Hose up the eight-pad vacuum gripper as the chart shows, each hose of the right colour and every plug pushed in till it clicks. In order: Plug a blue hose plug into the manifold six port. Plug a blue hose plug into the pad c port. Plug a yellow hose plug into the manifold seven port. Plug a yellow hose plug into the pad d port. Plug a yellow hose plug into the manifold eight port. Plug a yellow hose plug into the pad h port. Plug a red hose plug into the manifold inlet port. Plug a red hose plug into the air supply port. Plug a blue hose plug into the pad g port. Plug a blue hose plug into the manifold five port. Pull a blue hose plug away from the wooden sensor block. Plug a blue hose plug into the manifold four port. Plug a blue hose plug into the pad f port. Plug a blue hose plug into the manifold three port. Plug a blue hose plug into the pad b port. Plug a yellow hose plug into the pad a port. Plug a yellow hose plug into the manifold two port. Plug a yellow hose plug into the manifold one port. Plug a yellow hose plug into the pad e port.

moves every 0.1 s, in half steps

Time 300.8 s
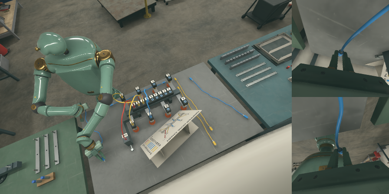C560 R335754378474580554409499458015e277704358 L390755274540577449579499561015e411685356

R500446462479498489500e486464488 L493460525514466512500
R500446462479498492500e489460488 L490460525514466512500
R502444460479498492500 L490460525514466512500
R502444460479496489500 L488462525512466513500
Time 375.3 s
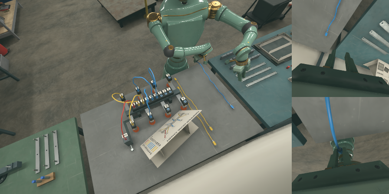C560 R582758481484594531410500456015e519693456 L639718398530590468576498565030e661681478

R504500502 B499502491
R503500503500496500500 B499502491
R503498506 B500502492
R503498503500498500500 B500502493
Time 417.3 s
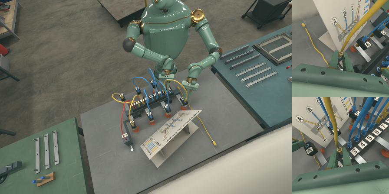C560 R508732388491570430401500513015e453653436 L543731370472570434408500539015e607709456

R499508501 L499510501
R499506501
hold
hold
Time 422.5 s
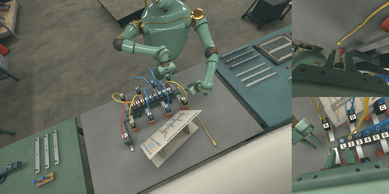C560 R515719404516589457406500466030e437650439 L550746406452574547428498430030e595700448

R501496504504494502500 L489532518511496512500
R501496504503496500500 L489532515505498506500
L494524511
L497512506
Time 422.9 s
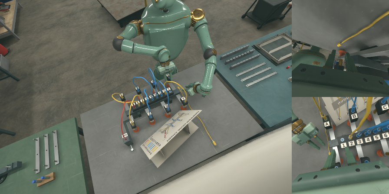C560 R515719404516590460407501464030e436650439 L548752408449570549429498429030e594705450

L500504503
hold
hold
L485520519501500499500
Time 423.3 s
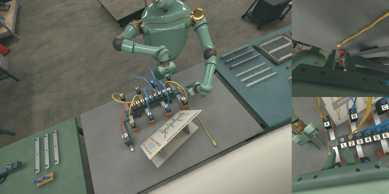C560 R516719404516590460407501464030e436650439 L547753409449571549429498429030e594705450

L469542537
L463552545e505552526
L463548542
L470540530
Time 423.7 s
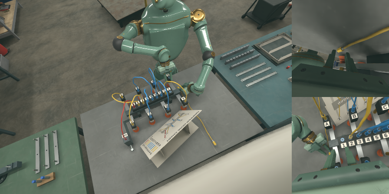C560 R516719404516590460407501464030e436651439 L540763417449570550429499429030e595714455

L481530518
L488520511
L488516511501502499470
L488512508
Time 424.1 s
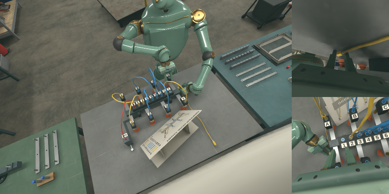C560 R516719404516590460407501464030e436650439 L538767419447570548430496428015e595718457

hold
hold
hold
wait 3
R504498502507486505500 L497486538506514492500
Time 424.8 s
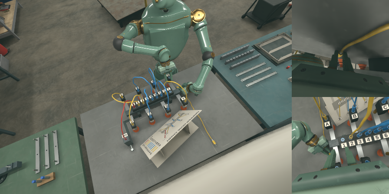C560 R516719404516590459407500464030e436650439 L538767419447570547431496428015e595718457

R513498505514474506500 L503470571507522490500
R517498506515470508500 L512472587505526493500
R518496508515470508500 L519480589504524499500
R520498507515470511500 L522490589503524500500
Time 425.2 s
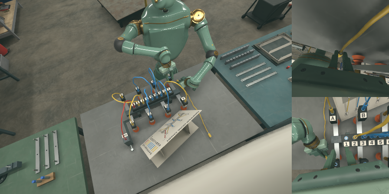C560 R519719406518595473416500445030e438653438 L540762436458571557420501440015e605718461

R518500508514470512500 L519494589503526500500e536510527
R517498509514470512500 L517494590503526500500e531510525
R515496508512470510500 L517494587503524500500e530506524
R515496508511470512500 L522494589503524500500e531504525
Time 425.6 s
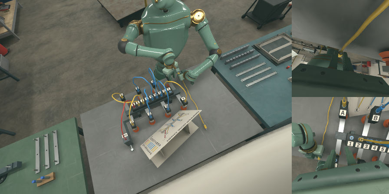C560 R523718408514598487431500428030e445654436 L543761454469570564411501455015e613720467

R515498508511470515500 L526496590503524500500e531504525
R517496506511470515500 L526498590503524500500e529504525
R515494505511470515500 L523496587503526500500e523504522
R514494503508470515500 L520496584501524499500e516504521
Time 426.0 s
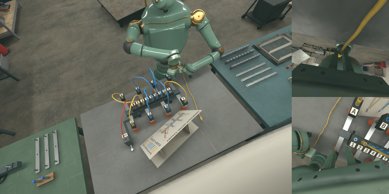C560 R526718409507600496447500415030e454655435 L548761471479570568405501470015e619722473

R511496503506472516500 L518496579500524500500e515504519
R511496503504478513500 L516496564501520501500e511504515
R510498505502484509500 L512496549503514500500
R504498502501490504500 L506498527501508499500
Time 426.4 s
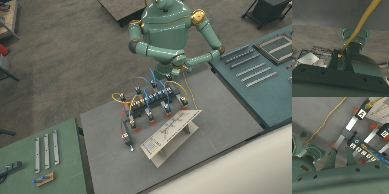C560 R529717410496600501465500406030e462656436 L551760487490569571401501486015e621723476

hold
L500498500
hold
hold
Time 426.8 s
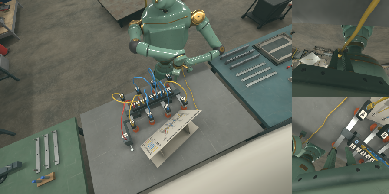C560 R529717410495600501467500406030e463656436 L552760488492569572401501487015e621722476

L497500500 B500500501
L496500498 B500501503
L494500497500502500500 B500501506
L493500495500504500500 B500501509
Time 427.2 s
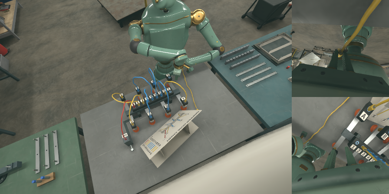C560 R530717410496600501468500405030e464656435 L552760488491569572401501487015e621723477

L489498494500504500500 B499502511
L486498494500506500500 B499503513
L485500492500506500500 B499503515
L483500491499506501500 B500503517
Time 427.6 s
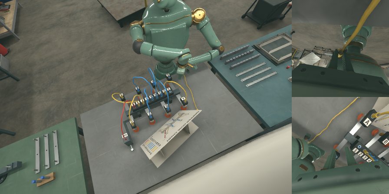C560 R537717412495600501472500404030e468656434 L551760488491569572401501487015e621723477

L481500491499508501500 B500504518
L479500489500508500500 B499504519
L479498489500508500500 B499504521
L479498489500508500500 B499504522
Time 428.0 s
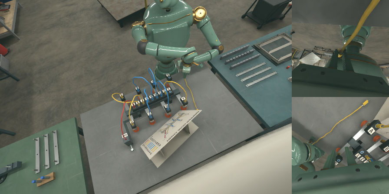C560 R546717414495600501478500402030e476656431 L551760488491569572401501487015e620722479

L477500486500508500500e468504480 B499505523
L477500486499510501500e465504480 B499505523
L478498488497510500500e468500477 B499504523
L476498489499508499500 B499504524
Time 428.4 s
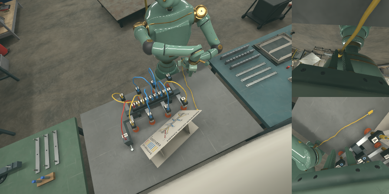C560 R556717417495600501485500401030e485656430 L551760488492570571401501487015e618723482

L475500488500508500500 B499505524
L478500488500508500500 B499505522
L479500489500508500500 B499504521
L479498489500508500500 B499504520
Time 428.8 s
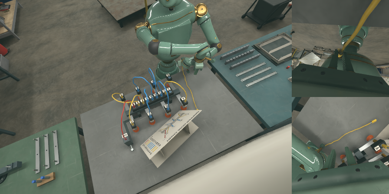C560 R566717420495600500492500400030e494656428 L551760488491569572401501487015e617722484

L479498489499508501500 B499503519
L483500491499508501500 B500503518
L485500492500506500500 B500503516
L488500492500504500500 B499503513
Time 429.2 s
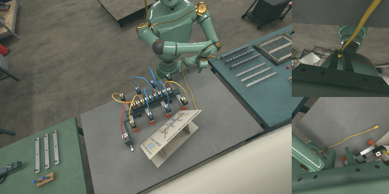C560 R573717423495600500497500400030e501656428 L551760488491569572401501487015e616721486

L487498495500504500500 B499502511
L489498497499504499500 B500502509
B500502507
L497500497500502500500 B500501505
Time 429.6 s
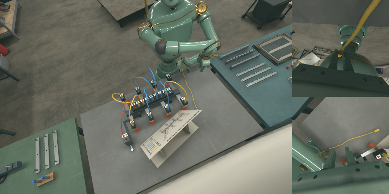C560 R576717425495600500499500400030e505656428 L551760488492570571401502487015e616720487

hold
hold
hold
hold
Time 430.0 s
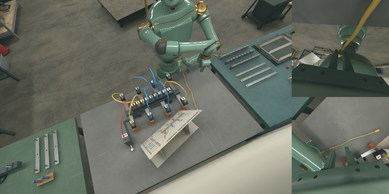C560 R576717425495600500500500400030e505656428 L551760488492570571401501487015e616720487

hold
Re501494501
Re505470512
Re506454519
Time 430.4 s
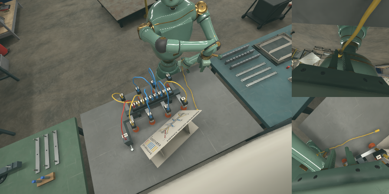C560 R576718425495600500499500400030e505653429 L551760488492569571401501487015e615720487

Re508456520
Re510462520
hold
hold
